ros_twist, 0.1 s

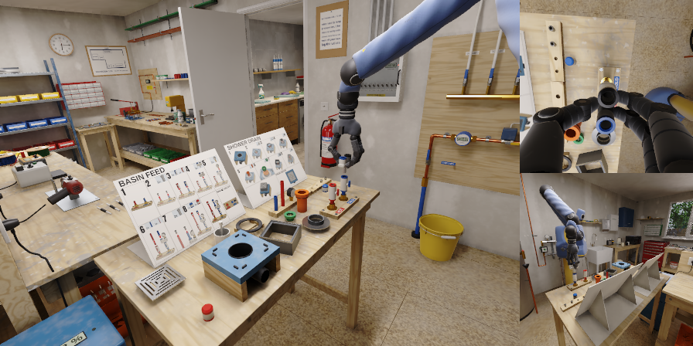R 176 -917 189, 0 0 -100, -65 76 0, 22, tips 0 -23 175, 15 22 177, -15 21 177. Base. Camera 639 89 560, -10 -93 -35, -99 14 -7

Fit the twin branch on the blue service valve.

twist: {linear: {x: -0.002, y: -0.002, z: -0.027}, angular: {x: 0.00, y: 0.00, z: 0.00}}
gripper: {position: 0.007}
thumb: {thumb_x: 0.000, thumb_y: 0.000, thumb_z: 0.000}
index: {index_x: 0.000, index_y: 0.000, index_z: 0.000}
middle: {middle_x: 0.000, middle_y: 0.000, middle_z: 0.000}
cmd_vel: {linear: {x: 0.000, y: 0.000}, angular: {z: 0.00}}
